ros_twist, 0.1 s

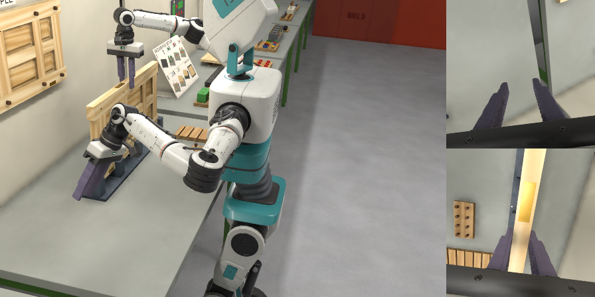R 526 -102 335, 0 -4 -100, 100 -1 0, 28. L 402 485 213, 39 28 -88, 10 93 34, 47. Base. Camera -203 1496 939, 18 -88 -45, -97 -23 6

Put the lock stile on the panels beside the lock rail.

right_twist: {linear: {x: 0.000, y: 0.000, z: 0.000}, angular: {x: 0.00, y: 0.00, z: 0.00}}
right_gripper: {position: 0.048}
left_twist: {linear: {x: 0.000, y: 0.000, z: 0.000}, angular: {x: 0.00, y: 0.00, z: 0.00}}
left_gripper: {position: 0.047}
cmd_vel: {linear: {x: 0.000, y: 0.000}, angular: {z: 0.00}}
